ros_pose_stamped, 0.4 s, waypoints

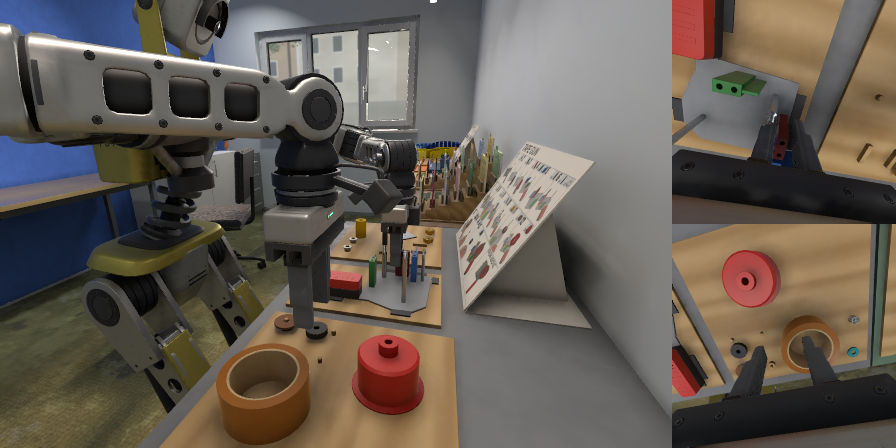R 410 -268 123, 0 0 -100, 1 -100 0, 44. L 459 77 42, 1 0 -100, -1 100 0, 19. Base. Camera 542 -583 323, -29 91 -30, 95 30 -2
right_pose: {position: {x: 0.4099, y: -0.2675, z: 0.1230}, orientation: {x: 1.000, y: 0.005, z: 0.000, w: 0.001}}
right_gripper: {position: 0.0443}
left_pose: {position: {x: 0.4588, y: 0.0769, z: 0.0425}, orientation: {x: -0.005, y: 1.000, z: -0.001, w: 0.004}}
left_gripper: {position: 0.0191}
base: {forward: 0.0000, left: 0.0000, turn_left: 0.000}

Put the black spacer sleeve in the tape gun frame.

right_pose: {position: {x: 0.4099, y: -0.2675, z: 0.1232}, orientation: {x: 1.000, y: 0.005, z: 0.000, w: 0.001}}
left_pose: {position: {x: 0.4587, y: 0.0767, z: 0.0536}, orientation: {x: -0.006, y: 1.000, z: 0.000, w: 0.005}}
left_gripper: {position: 0.0193}
